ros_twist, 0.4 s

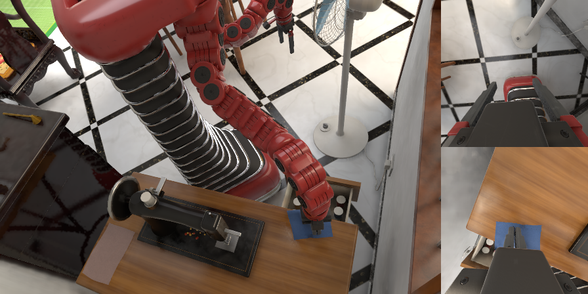R 130 -734 783, -4 -8 -100, -92 40 1, 2. L 500 61 773, 0 0 -100, 0 -100 0, 80. Camera -41 -1014 1811, 3 58 -81, 88 -40 -26

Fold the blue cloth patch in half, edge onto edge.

right_twist: {linear: {x: 0.005, y: -0.023, z: -0.021}, angular: {x: 0.06, y: -0.02, z: 0.05}}
right_gripper: {position: 0.005}
left_twist: {linear: {x: 0.000, y: 0.000, z: 0.000}, angular: {x: 0.00, y: 0.00, z: 0.00}}
left_gripper: {position: 0.080}
